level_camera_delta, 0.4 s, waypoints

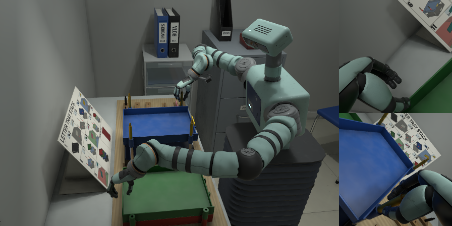R 76 683 1230, -5 100 -3, -95 -6 -31, 11, tips 13 26 104, 17 50 105, 3 49 105. L -142 756 694, 0 100 0, 99 0 13, 28, tips 13 -19 104, 18 -60 105, 4 -59 105. Base. Camera 888, 1 53 85, 100 -3 0

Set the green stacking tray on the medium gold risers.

R500500500500500500523t500490500i500512500m500513500 L500500500500500500501t500500500i500500499m500500500 B500500500
